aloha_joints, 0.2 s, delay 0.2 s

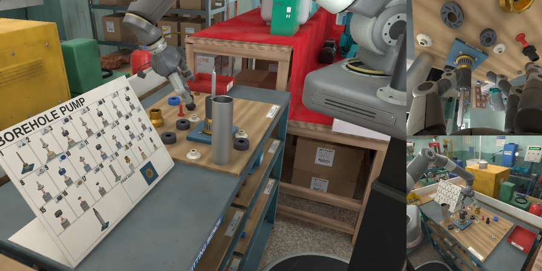R joints -49 56 -33 81 -14 88 29, 557 193 155, -26 -40 -88, 80 -60 4, 55, tips 0 -40 176, 30 112 167, 0 38 178, -30 111 167. Torso joints 880. Base. Camera -238 860 546, 65 -60 -47, -68 -73 0
[-0.856, 0.970, -0.578, 1.416, -0.244, 1.531, 0.500, 0.36, 0.000, -0.040, 0.176, 0.030, 0.112, 0.167, 0.000, 0.038, 0.178, -0.030, 0.111, 0.167, 0.880, 0.000, 0.000, 0.000]

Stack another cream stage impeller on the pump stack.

[-0.782, 0.964, -0.441, 1.372, -0.137, 1.166, 0.315, 0.29, 0.000, -0.033, 0.176, 0.030, 0.124, 0.158, 0.000, 0.032, 0.178, -0.030, 0.125, 0.157, 0.880, 0.000, 0.000, 0.000]
